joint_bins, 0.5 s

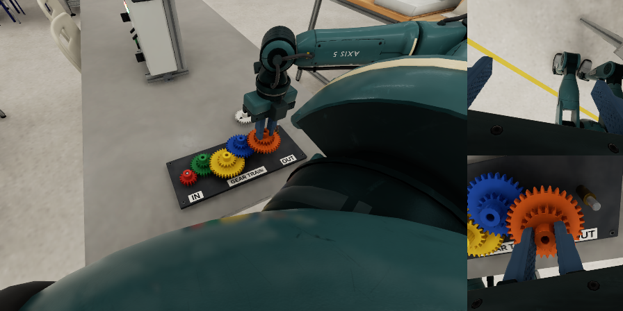R joints 81 99 -88 133 -93 84 -126, 277 -390 90, -1 0 -100, -34 -94 0, 21. L joints -12 126 31 103 127 -95 28, 376 347 339, 0 0 -100, 0 -100 0, 110. Torso joints 302. Base. Head -48 52. Camera 80 -56 473, 42 -46 -78, -74 -68 0

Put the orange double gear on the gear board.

124 128 124 127 123 121 128 39 128 128 128 128 128 128 128 255 128 128 128 128 128 128
